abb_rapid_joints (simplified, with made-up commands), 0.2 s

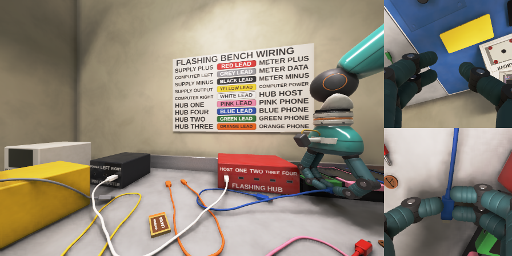R joints 44 131 -48 132 109 -50 41, 307 -433 45, 0 0 -100, 96 -29 0, 7, tips 0 -13 129, 12 10 130, -12 11 130. L joints 102 129 -58 127 -68 91 144, 336 436 235, 19 9 -98, -44 90 0, 24, tips 0 21 146, 12 -20 147, -12 -20 147. Torso joints 406. Base. Head -25 0. Camera 180 -38 187, 91 -42 0, -42 -91 0
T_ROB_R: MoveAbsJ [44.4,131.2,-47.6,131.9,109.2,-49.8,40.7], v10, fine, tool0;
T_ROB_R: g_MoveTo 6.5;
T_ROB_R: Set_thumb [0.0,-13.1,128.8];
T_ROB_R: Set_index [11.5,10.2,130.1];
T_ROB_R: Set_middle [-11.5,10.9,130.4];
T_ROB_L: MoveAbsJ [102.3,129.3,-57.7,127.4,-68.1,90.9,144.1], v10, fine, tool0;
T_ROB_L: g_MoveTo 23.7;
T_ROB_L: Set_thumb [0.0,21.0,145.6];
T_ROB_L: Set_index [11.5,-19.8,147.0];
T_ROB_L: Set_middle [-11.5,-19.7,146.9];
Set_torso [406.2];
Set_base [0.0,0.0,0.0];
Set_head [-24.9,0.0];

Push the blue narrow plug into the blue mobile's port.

T_ROB_R: MoveAbsJ [45.2,132.9,-50.1,131.6,110.6,-48.7,37.5], v60, fine, tool0;
T_ROB_R: g_MoveTo 0.0;
T_ROB_R: Set_thumb [0.0,-6.1,124.7];
T_ROB_R: Set_index [11.5,5.1,127.8];
T_ROB_R: Set_middle [-11.5,4.2,127.3];
T_ROB_L: g_MoveTo 23.6;
T_ROB_L: Set_thumb [0.0,21.3,145.7];
T_ROB_L: Set_index [11.5,-19.2,146.5];
T_ROB_L: Set_middle [-11.5,-19.6,147.0];
Set_base [0.0,-0.1,0.0];
